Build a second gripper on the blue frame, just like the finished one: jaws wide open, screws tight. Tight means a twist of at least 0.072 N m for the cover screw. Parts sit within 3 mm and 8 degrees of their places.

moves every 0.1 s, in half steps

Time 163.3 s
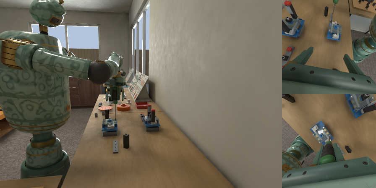C512 R467562487499600501599502488029e462518416 L457576543508571430401500489100e388523609

R499502499500430500500
R499500501500474500500
hold
hold
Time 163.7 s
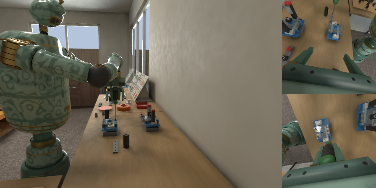C512 R467562487498600500598502519029e461521416 L457576543508571430401500489100e388523609

R499502499503500500500
R499504499
R500510500503502500500e494518500
R501512501500510500500e494516500
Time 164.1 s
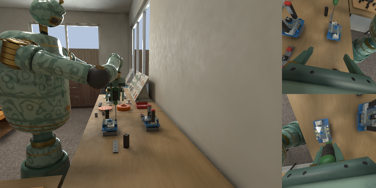C512 R467564487498600502598501519029e461523416 L457576543508571430401500489100e388523609

R500508500500550500500e501496496
R499504499500590500500e507478490
R497502500500610500500
R499502501500616500500
